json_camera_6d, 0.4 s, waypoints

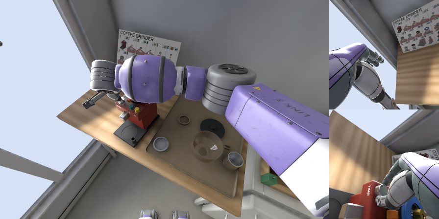R -185 -42 541, 20 48 86, -62 -61 49, 13, tips 15 27 124, 15 65 125, 7 45 63, -10 42 56. L -441 -126 301, 0 54 84, -3 84 -54, 96, tips 15 12 123, 21 -106 124, 4 -106 125, -13 -107 122. Base. Head 1 51. Camera 580, 0 -63 -78
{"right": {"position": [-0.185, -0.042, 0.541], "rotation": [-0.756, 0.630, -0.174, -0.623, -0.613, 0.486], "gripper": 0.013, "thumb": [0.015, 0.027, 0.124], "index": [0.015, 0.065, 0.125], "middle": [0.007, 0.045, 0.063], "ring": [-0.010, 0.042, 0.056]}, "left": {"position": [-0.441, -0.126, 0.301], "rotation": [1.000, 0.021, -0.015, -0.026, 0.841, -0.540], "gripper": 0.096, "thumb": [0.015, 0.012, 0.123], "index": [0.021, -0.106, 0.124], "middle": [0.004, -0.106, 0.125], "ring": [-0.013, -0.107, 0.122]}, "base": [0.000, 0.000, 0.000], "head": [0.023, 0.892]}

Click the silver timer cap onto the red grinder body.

{"right": {"position": [-0.185, -0.044, 0.538], "rotation": [-0.756, 0.631, -0.175, -0.623, -0.613, 0.486], "gripper": 0.020, "thumb": [0.014, 0.021, 0.124], "index": [0.015, 0.070, 0.125], "middle": [0.007, 0.045, 0.063], "ring": [-0.010, 0.042, 0.056]}, "left": {"position": [-0.441, -0.126, 0.301], "rotation": [1.000, 0.021, -0.015, -0.026, 0.841, -0.540], "gripper": 0.096, "thumb": [0.015, 0.012, 0.123], "index": [0.021, -0.106, 0.124], "middle": [0.004, -0.106, 0.125], "ring": [-0.013, -0.107, 0.122]}, "base": [0.000, 0.000, 0.000], "head": [0.023, 0.892]}
